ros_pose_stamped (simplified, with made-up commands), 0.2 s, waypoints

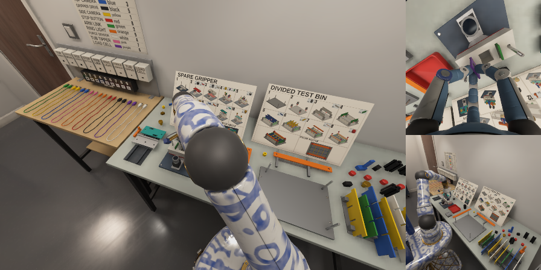R 417 390 901, 6 3 -100, 87 49 7, 2, tips 0 -8 145, 10 6 146, -7 4 144. Base. Camera 14 177 1477, 63 22 -75, 33 -94 0
pose: {position: {x: 0.4167, y: 0.3895, z: 0.9008}, orientation: {x: 0.503, y: 0.863, z: 0.029, w: 0.019}}
gripper: {position: 0.0023}
thumb: {thumb_x: 0.0000, thumb_y: -0.0082, thumb_z: 0.1453}
index: {index_x: 0.0096, index_y: 0.0055, index_z: 0.1461}
middle: {middle_x: -0.0072, middle_y: 0.0039, middle_z: 0.1443}
base: {forward: 0.0000, left: 0.0000, turn_left: 0.000}

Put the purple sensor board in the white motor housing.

pose: {position: {x: 0.4164, y: 0.3895, z: 0.9008}, orientation: {x: 0.504, y: 0.863, z: 0.028, w: 0.019}}
gripper: {position: 0.0000}
thumb: {thumb_x: 0.0010, thumb_y: -0.0023, thumb_z: 0.1425}
index: {index_x: -0.0010, index_y: -0.0048, index_z: 0.1386}
middle: {middle_x: -0.0033, middle_y: 0.0069, middle_z: 0.1438}
base: {forward: -0.0001, left: 0.0003, turn_left: 0.000}
